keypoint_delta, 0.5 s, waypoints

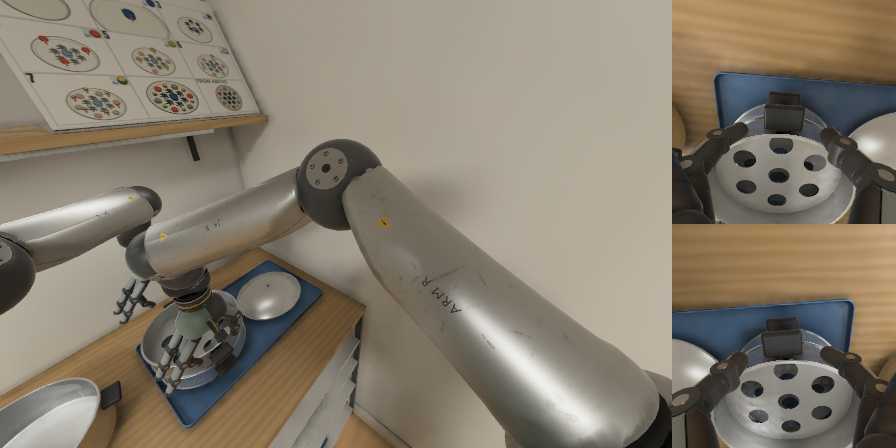R -271 500 298, 0 100 0, -58 0 -81, 68, tips 0 -43 145, 23 102 129, 0 42 147, -23 102 129. L -478 498 447, 0 100 -1, 58 0 81, 67, tips 0 44 145, 23 -103 129, 0 -42 147, -23 -103 129. Base. Head -18 31. Camera 644, 0 51 86, 100 0 0

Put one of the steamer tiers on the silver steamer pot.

R503538502500499506496500498t500500500i500500501m500500500r500500501 L500538499502500505498501497t500500500i500500500m500500500r500500500 B500500500
